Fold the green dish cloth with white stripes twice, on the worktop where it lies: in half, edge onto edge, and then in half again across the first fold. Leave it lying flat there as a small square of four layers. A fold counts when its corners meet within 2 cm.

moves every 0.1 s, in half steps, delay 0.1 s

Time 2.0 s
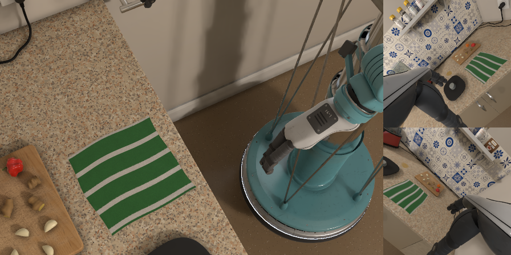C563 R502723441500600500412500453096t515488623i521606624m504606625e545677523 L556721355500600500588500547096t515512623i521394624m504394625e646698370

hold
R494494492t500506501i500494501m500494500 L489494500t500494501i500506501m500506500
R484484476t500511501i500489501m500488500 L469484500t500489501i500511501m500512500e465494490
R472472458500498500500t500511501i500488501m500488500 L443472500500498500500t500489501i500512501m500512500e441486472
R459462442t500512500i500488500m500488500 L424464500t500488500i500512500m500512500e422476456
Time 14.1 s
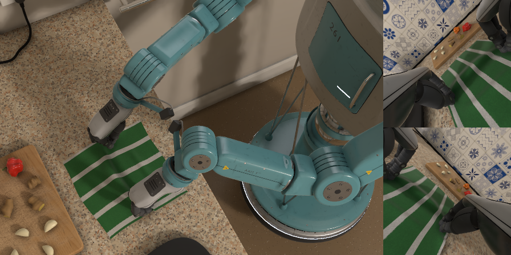C563 R469793390499600499415499447000t514542625i522550626m504548625e528763462 L491793354499600499585502553000t514458625i521450625m504449625e583763360

Rt501488500i501513502m499520503 Lt501513500i501486501m500487500
Rt501478500i501523500m500521501 Lt501519500i501480501m500483500
Rt502481499i500521500m501523500 Lt501522500i500481500m500481500
R499506501t501480498i499518499m501518498 Lt500520499i499480498
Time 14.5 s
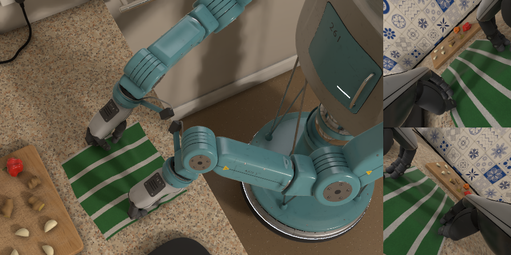C563 R469793390499600499415499447027t515527625i522568626m504569626e528763462 L491793353499600499585502553028t516474624i522432626m504430625e583763360

Ri499513498m501513498 Lt500516499i499485498
Rt500489499i499509498m501509498 Lt500512499i499491499
Rt499498500m500500501 L500502500t499508500i500501501
Rt499502501i500503500m499502501 Lt500501500i500499501
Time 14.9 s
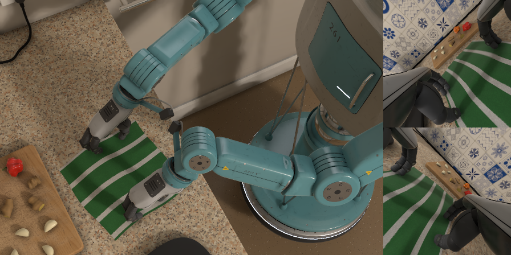C563 R469793390499600499415499447047t516517623i521578624m505579625e528763462 L491793353499600499585501553047t515487623i521422625m504427625e583763360

Ri500498501m499500501 Lt500495501
Rt500503501 Lt500493501i500498500
hold
hold
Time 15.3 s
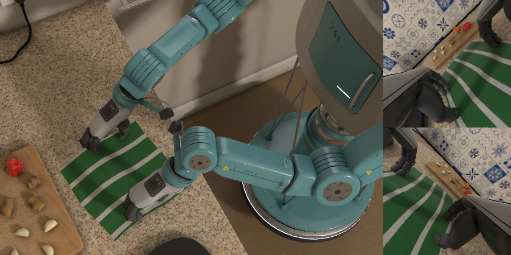C563 R469793390499600499415499447044t515519624i521576625m504579625e528763462 L491793353499600499585501553043t515482624i521420625m504426625e583763360

hold
hold
R499494501t500505499i500497500m500499500 L500494500t500495499i500503500m500501500
R497484500t500507499i500496500 L499484499t500494499i500504500
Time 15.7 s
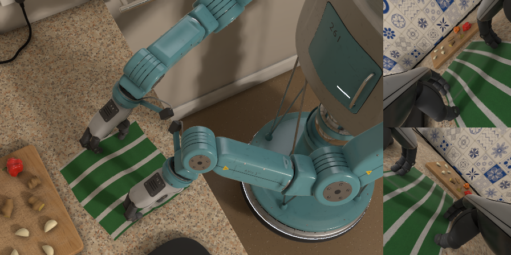C563 R469792390499600500415499447042t515520624i521575625m504579625e528763462 L491792354499600499585501553041t515480624i521421625m504426625e583763360

R493478496500496500500 L496478499500498500500t500494499m500502500
R490480490500492500500t500504500i500497500m500498500 L497478500500496500500t500496500i500503500m500502500e492484492
R482488484500486500500t500495501i501502501m500496501 L494488500500492500500t500505501m500499500e492484492
R477496480500482500500 L493498499500490500500e490484496
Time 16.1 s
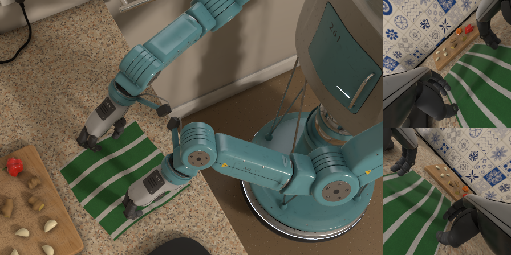C563 R466789388499600500418499443034t515525624i521572625m504577625e526759461 L490788353499600499583501555033t515475624i521425625m504428625e581760359

R483502486499486499500i500503500m500497500 L494504500
L497502500
R499502499
hold
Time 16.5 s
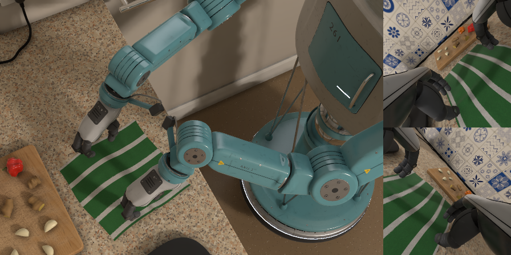C563 R464789386500600499422500438039t515520625i521574625m504574625e525756459 L490789353499600499582501558039t515480624i521425625m504426625e581759359

hold
hold
R497508497500498500500 L500508500500498500500
R494516494501496501500 L499516499e499498496
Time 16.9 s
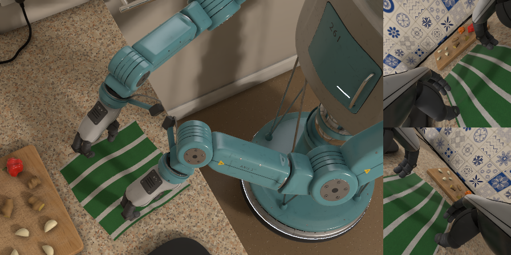C563 R464790386500600499422500437039t515520625i521574625m504574625e525756459 L490789353499600499581501558039t515480624i521425625m504426625e581759359

R496520496501496501500 L497520500501498499500e500496492
R497518497 L499518499e500496492
R500516500 L500516500
R500510500 L501512499
